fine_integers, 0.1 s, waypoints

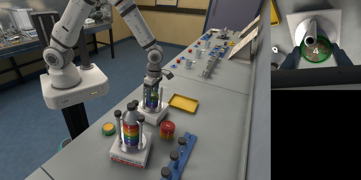R 369 366 135, 0 0 -100, 42 -91 0, 69. Base. Camera 895 -47 613, -72 42 -56, 51 86 0
36945,36566,13465,30680,6734,-54,6940,0,0,0

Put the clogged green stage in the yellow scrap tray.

36927,36509,19149,30704,6849,-36,6352,62,2,0
